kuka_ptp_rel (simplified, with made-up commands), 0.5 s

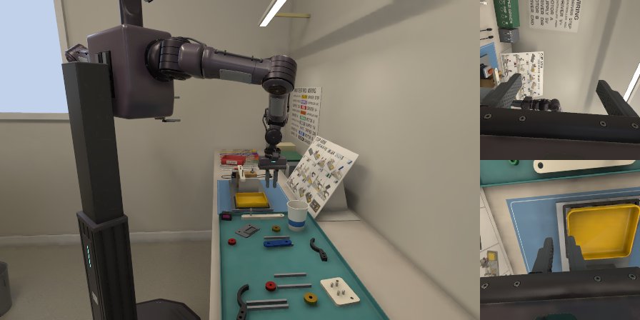R joints 79 55 -111 91 -60 -7 78, 454 -312 963, 0 0 -100, -74 68 0, 19. L joints 28 105 -83 119 47 34 -13, 429 303 1241, 71 -71 0, 0 0 100, 110. Torso joints 931. Base. Camera -413 -919 1349, 72 65 -26, 67 -74 2

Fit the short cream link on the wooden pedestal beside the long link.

R: PTP_REL {A1 -4.05, A2 13.62, A3 -5.95, A4 17.36, A5 8.00, A6 -10.44, A7 -0.36}
L: PTP_REL {A1 0.12, A2 0.07, A3 0.24, A4 0.09, A5 -0.31, A6 -0.13, A7 0.11}
SET_torso({t1 -1.4})
